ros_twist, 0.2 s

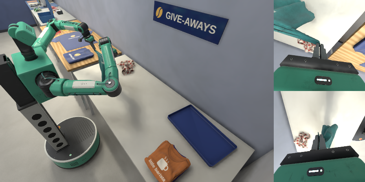R 565 -211 319, 26 3 -97, -95 -19 -26, 4. L 565 163 321, 25 -5 -97, -16 98 -10, 4. Base. Camera 84 -1107 950, 46 57 -69, 78 -63 0

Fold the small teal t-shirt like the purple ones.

right_twist: {linear: {x: -0.010, y: -0.019, z: 0.014}, angular: {x: 0.01, y: -0.03, z: -0.11}}
right_gripper: {position: 0.000}
left_twist: {linear: {x: 0.010, y: -0.001, z: 0.014}, angular: {x: 0.02, y: 0.00, z: -0.07}}
left_gripper: {position: 0.000}
cmd_vel: {linear: {x: 0.000, y: 0.000}, angular: {z: 0.00}}
